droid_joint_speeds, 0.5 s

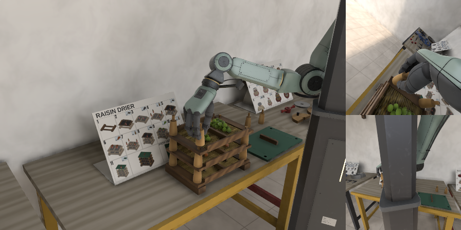R joints -116 19 87 25 -79 -41, -260 483 254, 0 -1 -100, -93 37 0, 20, tips 19 34 148, 31 74 150, 8 73 150, -14 51 68. Torso joints 840. Base. Camera -1239 168 782, 84 36 -41, 40 -92 1

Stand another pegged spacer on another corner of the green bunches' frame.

[0.00, 0.00, -0.01, -0.01, 0.02, -0.01, 0.96, 0.000, -0.009, 0.002, 0.001, 0.004, 0.001, 0.001, 0.003, 0.001, 0.000, 0.000, 0.000, 0.000, 0.000, 0.000, 0.000]
